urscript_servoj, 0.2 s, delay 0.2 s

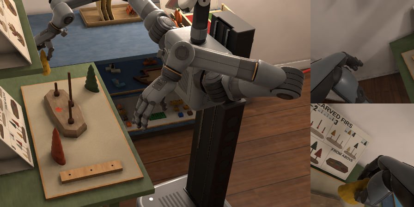R joints 110 104 -110 98 -92 54 -146, 567 -415 258, 0 1 -100, 96 -29 0, 21, tips 17 27 123, 25 63 124, 6 64 124, -13 42 57. L joints 67 130 -29 140 109 -75 59, 416 314 418, 0 0 -100, -96 -28 0, 96, tips 17 13 122, 29 -106 123, 6 -107 125, -18 -107 121. Torso joints 627. Camera 964 1304 1297, -40 -70 -59, -89 46 5
servoj([1.9126, 1.8206, -1.9195, 1.7069, -1.5972, 0.9459, -2.5499]) # right
rq_move(200) # right
set_thumb([0.017, 0.027, 0.123]) # right
set_index([0.025, 0.063, 0.124]) # right
set_middle([0.006, 0.064, 0.124]) # right
set_ring([-0.013, 0.042, 0.057]) # right
servoj([1.1613, 2.2655, -0.5092, 2.4389, 1.9031, -1.3167, 1.0281]) # left
rq_move(0) # left
set_thumb([0.017, 0.013, 0.122]) # left
set_index([0.029, -0.106, 0.123]) # left
set_middle([0.006, -0.107, 0.125]) # left
set_ring([-0.018, -0.107, 0.121]) # left
set_torso([0.627])

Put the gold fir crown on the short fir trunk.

servoj([1.8093, 1.8247, -1.9563, 1.6854, -1.5345, 0.7768, -2.7051]) # right
rq_move(240) # right
set_thumb([0.018, 0.038, 0.121]) # right
set_index([0.024, 0.057, 0.122]) # right
set_middle([0.006, 0.057, 0.121]) # right
set_ring([-0.013, 0.041, 0.057]) # right
servoj([1.1608, 2.2653, -0.5088, 2.4392, 1.9021, -1.3170, 1.0285]) # left
